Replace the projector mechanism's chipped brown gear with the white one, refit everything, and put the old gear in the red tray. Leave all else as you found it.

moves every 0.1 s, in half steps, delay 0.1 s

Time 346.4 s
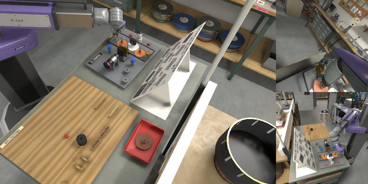C556 R480695480500600500501500600023t515528621i524566623m506566623r491531578l482532569e458643449

R498498500500566500500t502514496i499490498m500493498r500499496l502499496
R498498500500594500500t503517495i498489498m500492498r500499496l501499496
R498498500500612500500t504519493i498488497m499491497r500499496l501499496
R498498498500624498500t504517494i498489498m499492497r500499496l501500496
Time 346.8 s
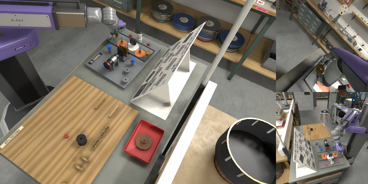C556 R480695481499600500538501592021t514528621i524565623m507565622r492530573l484530564e448643450

R498498498500624498500t503513496i499491498m500495498r500499496
R498498500498622498500t503510498i499493499m500496499r500499496l500500498
R498500500498620498500t502505499i499494499m500498500r500499496l500500498
R498500500498622498500t502503499i499496499m500499500r500500496l500501499
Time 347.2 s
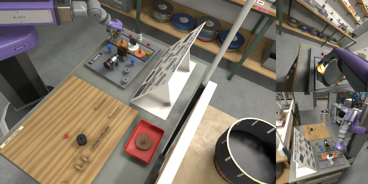C556 R480695481498600500594501535022t514529621i524565623m506565622r492529569l484530559e432642460

R498500500498622498500t503502499r500501498l500501501
R498498500498624498500t503501499i499497499m500500499r500501500l500501504
R498498500496624498500t503501500r500501502l500500505
R498498500496626500500t502503499m500499499r500501503l500500505
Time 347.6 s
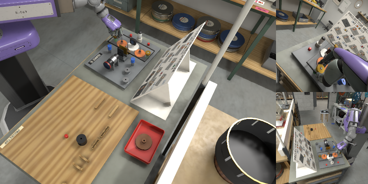C556 R480695481499600501590501456023t515527621i524566623m506566623r492529567l483531559e430642478

R498498500498620500500r500500501l500500502
R498498500498602502500t500501500i500499500m500499500r500500498l500500498
R498498498498570502500t499499500i500501500m500500501
R498498498498512502500
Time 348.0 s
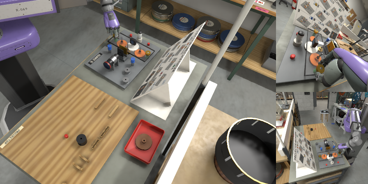C556 R480695481501600501533501405024t516528621i524565623m506567622r492530570l483531561e444643493

R498498496498454502500t499498500i500501500m500501500
R498498496500412502500t500498500i500502500
R500500498500390500500t500496500i500504500m500504499
R500498498500380498500t500493501i500508500m500506500r500500503l500500504
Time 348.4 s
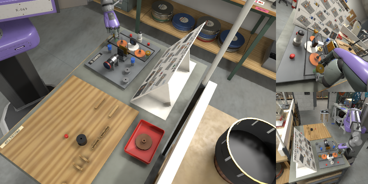C556 R480695481499600500547501412027t515525621i524567624m506568623r492530568l483531560e441643491

R498498498500378498500t500495500i499507499l500500505
R498496498502378498500i499504499r499501507l500501508
R500498500502380498500i500501499m500504500r499501506l500502507
R502496498502382498500r499501503l500501502
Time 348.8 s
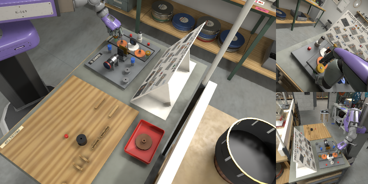C556 R479695481498600499596501473039t515520621i523575624m506573623r492530572l482531565e429643475

R502496498502384498500t500500501r500501503l500501503
R500496496504382498500
R500496498504380500500t500502500i500498500m500499500
R502496498504378500500t500505500i500495500m500495501
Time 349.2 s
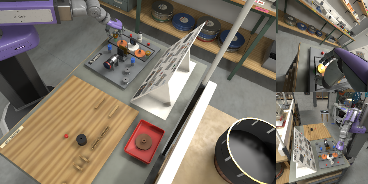C556 R479695481499600498587502549041t515520622i524575623m506575622r491531578l482532569e433642458

R504496498504382500500t500505500m500492501
R502496498504398500500t500504500i500495500m500496500
R500496498502426500500t500504500i500495500m500495500
R500498498502480500500t500504500
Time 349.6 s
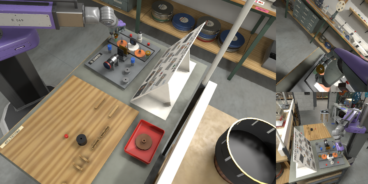C556 R480695481500600499530501595030t515524622i524570623m506569623r492531578l482532570e450643450

R500498498502534500500t500501500i500499500m500499500
R498498498500576500500t501508497i499496499m500496498r500499498l500500499
R498498500500594500500t502516495i499491498m500492497r500499496l501499496
R498498500500604500500t502520493i498489497m500489496
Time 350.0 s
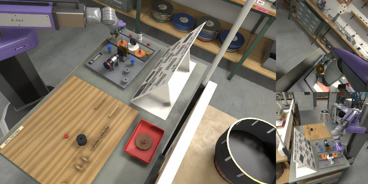C556 R480695480500600500539500592024t515528622i524567623m506567623r492531578l482532570e448643450

R500496498500608498500m500488496r500499496l502499496
R500496498498608498500t503519493r500499496l502500496
R500498498498604496500t503513496i499493499m499491497r500499497l501500498
R500498498498592496500t501504499i500498500m499497499r500500501l500500501
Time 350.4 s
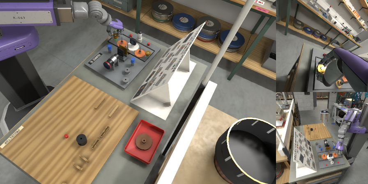C556 R480695481498600500589501545021t513530621i524565622m507567623r492530574l483531564e433642458

R502498498500572496500t502499500i500501500m499500500r500501502l499500503
R502498498500542498500
Rt503499500i499500500m500501500
Rt502500500i500501500m501502500
